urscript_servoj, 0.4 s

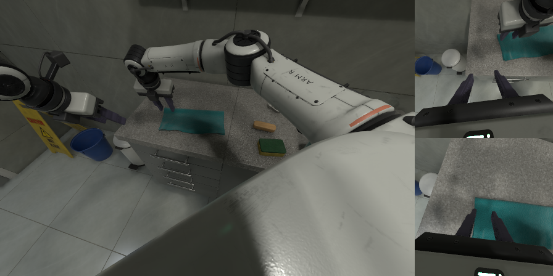R joints 93 8 -105 51 -98 77 -97, 664 -131 60, 28 -20 -94, -59 -81 0, 44. L joints 102 32 -103 92 88 -56 26, 597 71 140, 40 -30 -87, -59 -81 0, 60. Torso joints 354. Camera 135 -38 476, 53 -31 -79, -51 -86 0
servoj([1.6245, 0.1355, -1.8410, 0.8960, -1.7128, 1.3389, -1.7010]) # right
rq_move(168) # right
servoj([1.7840, 0.5641, -1.7891, 1.6005, 1.5296, -0.9801, 0.4514]) # left
rq_move(134) # left
set_torso([0.354])

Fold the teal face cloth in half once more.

servoj([1.5748, 0.1387, -1.8610, 0.9096, -1.7416, 1.2863, -1.6846]) # right
servoj([1.7826, 0.5651, -1.7894, 1.6014, 1.5279, -0.9793, 0.4519]) # left
